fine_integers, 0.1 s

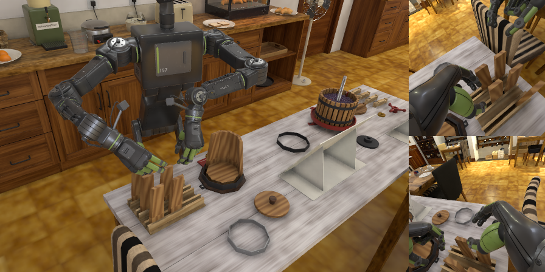R 589 -229 1051, -20 68 -71, 97 26 -3, 34, tips 15 23 124, 23 71 126, 6 71 125, -10 40 66, -21 39 60. L 492 -122 976, -20 -36 -91, -98 3 21, 34, tips 15 -22 124, 23 -72 126, 6 -71 125, -10 -40 66, -21 -39 60. Base. Camera 1362 -444 1679, -75 36 -55, 41 91 4
58875,-22941,105075,-14949,-19256,-5876,3357,1540,2253,12444,2329,7079,12560,616,7141,12523,-991,3998,6619,-2128,3912,5978,49199,-12151,97606,19385,-19149,1560,3417,1506,-2213,12428,2327,-7152,12583,607,-7108,12547,-1012,-4014,6629,-2136,-3917,5979,0,0,0

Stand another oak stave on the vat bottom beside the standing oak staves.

58874,-22919,105091,-14947,-19256,-5883,3391,1537,2266,12445,2365,7040,12574,615,7148,12520,-975,4006,6655,-2062,3867,5938,49678,-14912,97465,21008,-18157,2265,3371,1494,-2218,12430,2324,-7149,12585,545,-7078,12483,-998,-4019,6651,-2105,-3920,5990,3,4,-1
